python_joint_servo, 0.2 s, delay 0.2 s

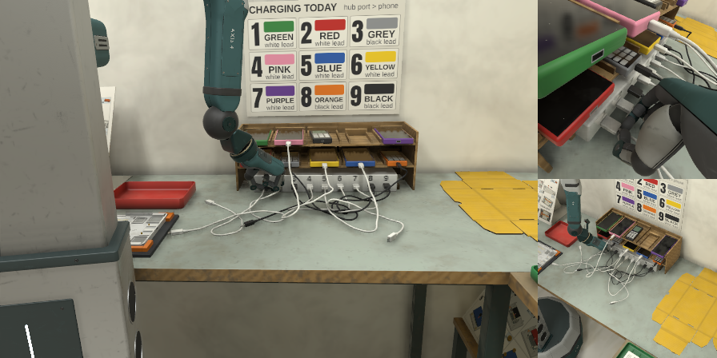R joints 64 76 111 -45 41, 296 -404 832, 41 5 -91, -10 -99 -10, 0, tips 18 36 107, 19 50 109, 7 45 63. Torso joints 854. Base. Camera -742 -263 1178, 95 -14 -29, -15 -99 -3
arm.servo_j([1.114, 1.324, 1.931, -0.778, 0.714])
arm.gripper.move(0.000)
arm.move_thumb(0.018, 0.036, 0.107)
arm.move_index(0.019, 0.050, 0.109)
arm.move_middle(0.007, 0.045, 0.063)
torso.move(0.854)
base.move(0.000, 0.000, 0.000)

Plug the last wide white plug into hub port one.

arm.servo_j([1.111, 1.325, 1.929, -0.777, 0.713])
arm.gripper.move(0.010)
arm.move_thumb(0.017, 0.028, 0.106)
arm.move_index(0.018, 0.066, 0.107)
arm.move_middle(0.007, 0.044, 0.070)
